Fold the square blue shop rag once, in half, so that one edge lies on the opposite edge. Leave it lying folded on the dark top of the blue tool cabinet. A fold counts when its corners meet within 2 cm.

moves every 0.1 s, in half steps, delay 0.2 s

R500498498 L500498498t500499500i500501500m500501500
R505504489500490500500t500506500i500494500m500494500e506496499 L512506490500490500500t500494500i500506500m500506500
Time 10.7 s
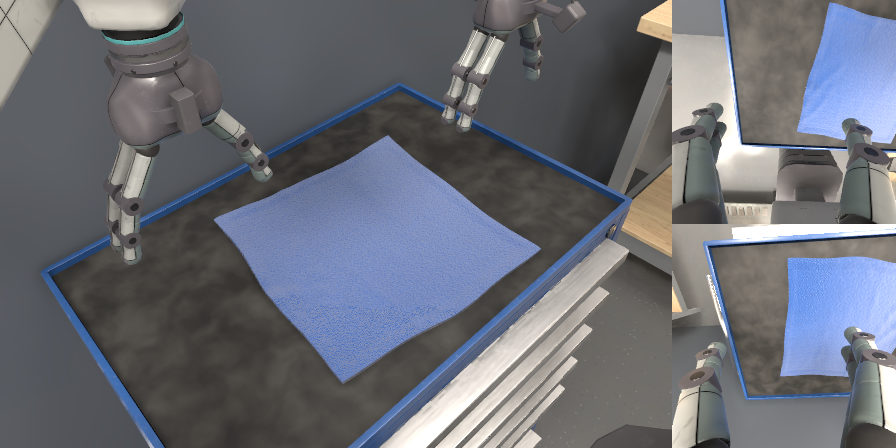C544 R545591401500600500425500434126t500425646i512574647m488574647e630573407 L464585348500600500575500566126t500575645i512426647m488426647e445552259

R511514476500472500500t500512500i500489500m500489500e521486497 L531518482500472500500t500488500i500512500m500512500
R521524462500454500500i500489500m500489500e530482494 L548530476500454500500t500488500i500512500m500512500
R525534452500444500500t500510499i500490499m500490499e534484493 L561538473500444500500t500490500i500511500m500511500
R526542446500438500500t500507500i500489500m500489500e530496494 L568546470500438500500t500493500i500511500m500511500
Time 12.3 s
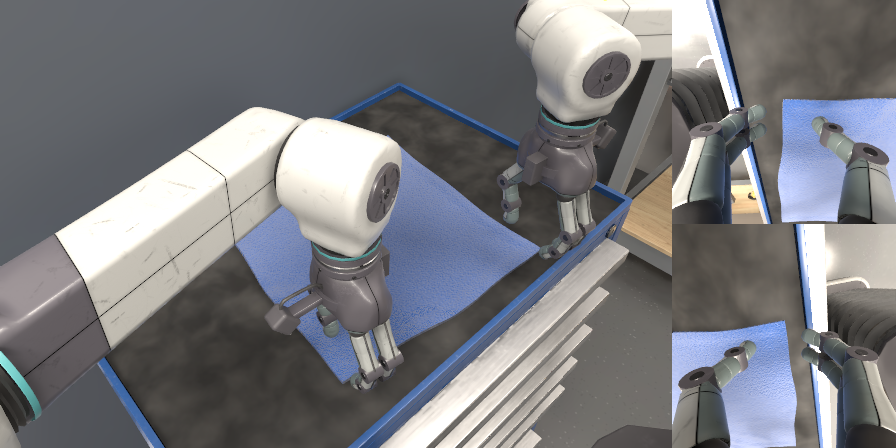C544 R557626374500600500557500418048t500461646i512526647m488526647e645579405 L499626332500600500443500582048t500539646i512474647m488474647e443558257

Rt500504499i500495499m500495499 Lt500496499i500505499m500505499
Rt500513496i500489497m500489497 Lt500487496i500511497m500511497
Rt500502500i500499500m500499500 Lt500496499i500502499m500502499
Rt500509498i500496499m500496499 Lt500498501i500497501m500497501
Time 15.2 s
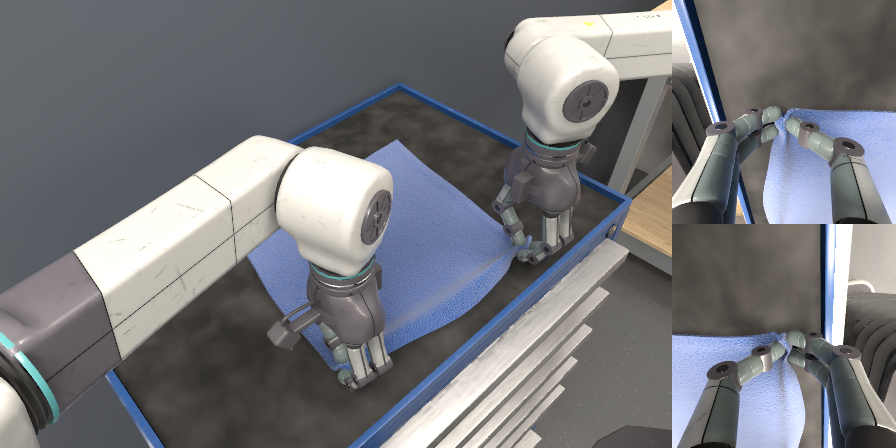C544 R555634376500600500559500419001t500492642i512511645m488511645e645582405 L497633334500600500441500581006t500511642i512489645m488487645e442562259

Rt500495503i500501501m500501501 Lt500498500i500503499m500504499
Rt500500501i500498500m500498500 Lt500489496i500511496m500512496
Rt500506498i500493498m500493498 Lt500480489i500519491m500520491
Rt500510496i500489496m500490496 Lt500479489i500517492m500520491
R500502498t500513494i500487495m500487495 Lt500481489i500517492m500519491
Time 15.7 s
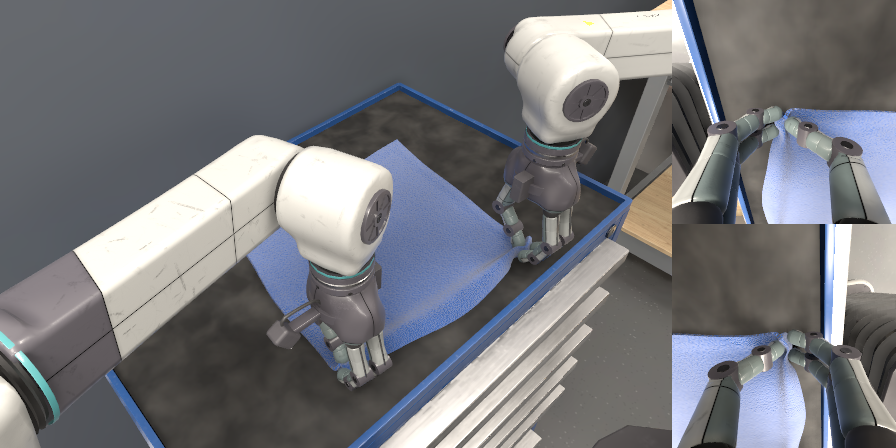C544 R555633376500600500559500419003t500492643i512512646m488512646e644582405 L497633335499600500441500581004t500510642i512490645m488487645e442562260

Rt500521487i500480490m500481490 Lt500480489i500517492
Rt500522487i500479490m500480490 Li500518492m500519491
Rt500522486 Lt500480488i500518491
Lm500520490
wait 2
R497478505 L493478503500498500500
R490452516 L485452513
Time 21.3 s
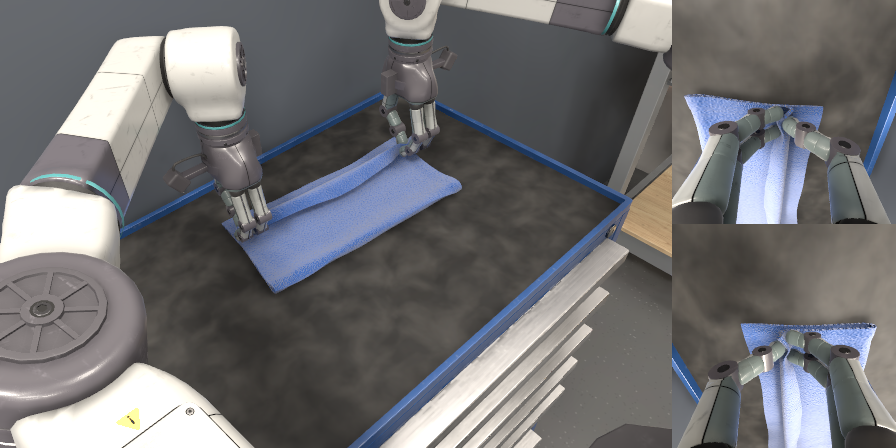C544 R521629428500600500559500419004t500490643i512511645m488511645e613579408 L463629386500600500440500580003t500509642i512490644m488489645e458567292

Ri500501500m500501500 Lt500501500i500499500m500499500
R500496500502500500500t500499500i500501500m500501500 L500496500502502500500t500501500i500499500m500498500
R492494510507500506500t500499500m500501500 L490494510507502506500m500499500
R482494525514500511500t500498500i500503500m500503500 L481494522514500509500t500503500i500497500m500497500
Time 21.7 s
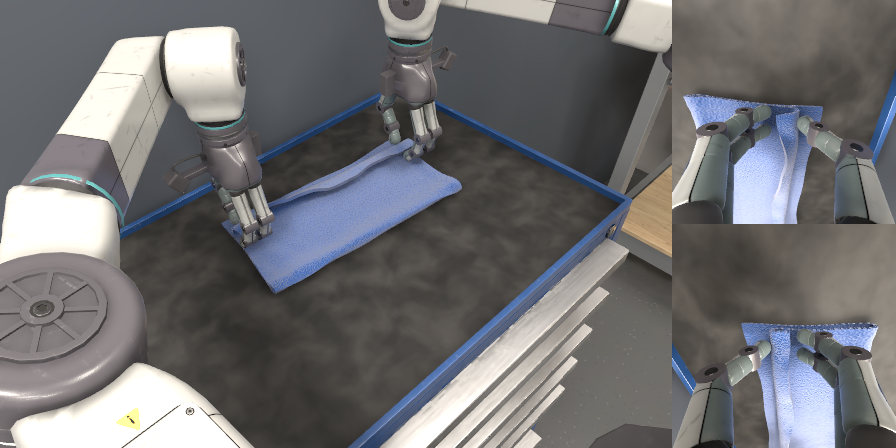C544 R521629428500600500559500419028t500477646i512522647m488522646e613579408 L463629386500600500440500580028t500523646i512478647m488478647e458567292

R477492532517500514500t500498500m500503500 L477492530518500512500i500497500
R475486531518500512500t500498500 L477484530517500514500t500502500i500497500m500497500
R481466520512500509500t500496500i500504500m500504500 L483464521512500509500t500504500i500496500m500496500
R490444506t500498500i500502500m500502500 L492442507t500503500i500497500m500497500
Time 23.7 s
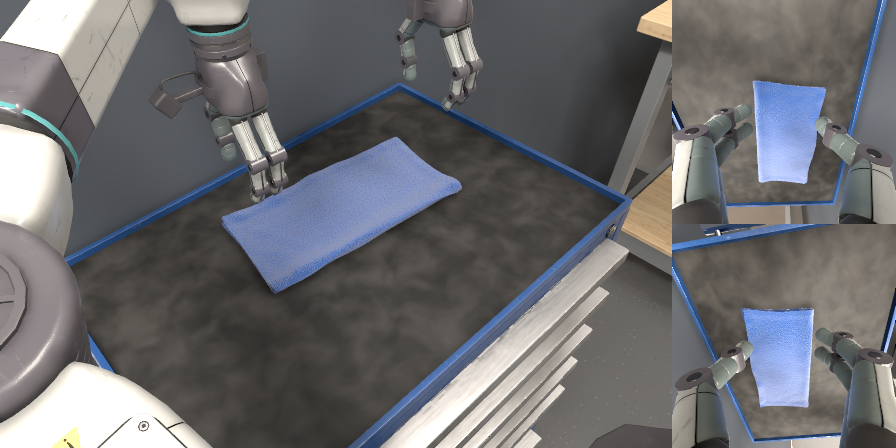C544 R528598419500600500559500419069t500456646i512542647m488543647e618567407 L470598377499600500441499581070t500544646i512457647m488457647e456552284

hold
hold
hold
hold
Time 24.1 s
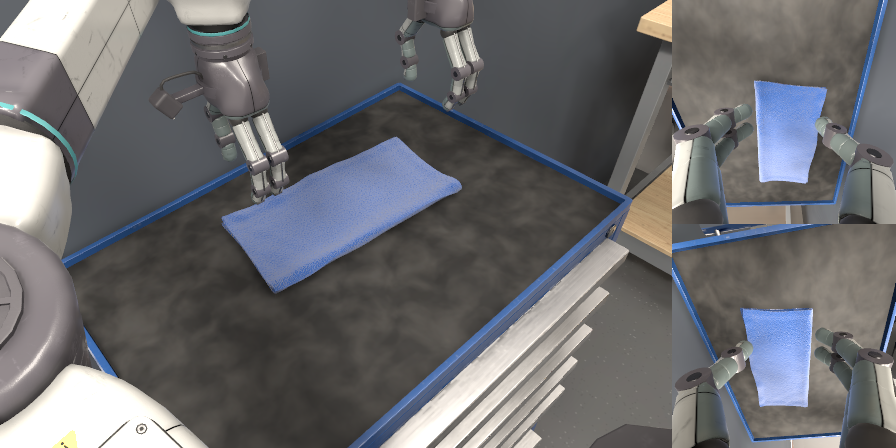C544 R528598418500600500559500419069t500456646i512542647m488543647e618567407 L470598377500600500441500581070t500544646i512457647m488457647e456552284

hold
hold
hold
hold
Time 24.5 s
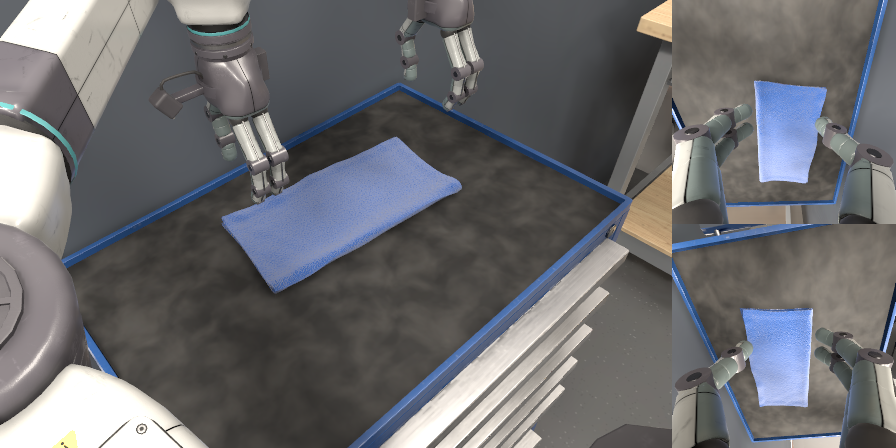C544 R528598418500600500559500419069t500456646i512542647m488543647e618567407 L470598377499600500441499581070t500544646i512457647m488457647e456552284

hold
hold
hold
hold
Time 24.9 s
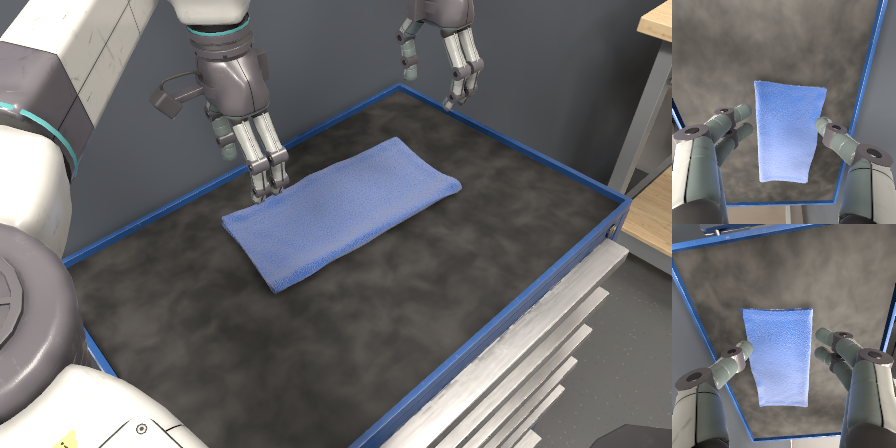C544 R528598418500600500559500419069t500456646i512542647m488543647e618567407 L470598377499600500441499581070t500544646i512457647m488457647e456552284

done
